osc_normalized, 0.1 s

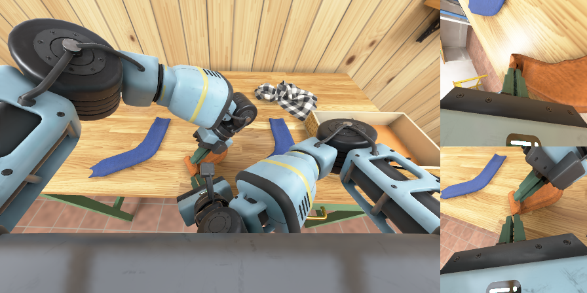R 360 66 858, 70 36 -61, 46 -89 0, 4. L 439 79 835, -33 63 -70, 32 -63 -71, 3. Base. Head 0 55. Camera 204 0 1245, 57 0 -82, 0 -100 0

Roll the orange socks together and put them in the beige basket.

[0.034, 0.012, -0.007, 0.000, 0.000, 0.000, 0.87, 0.006, -0.013, 0.000, 0.000, 0.000, 0.000, 0.91, 0.000, 0.000, 0.000, 0.000, 0.000]
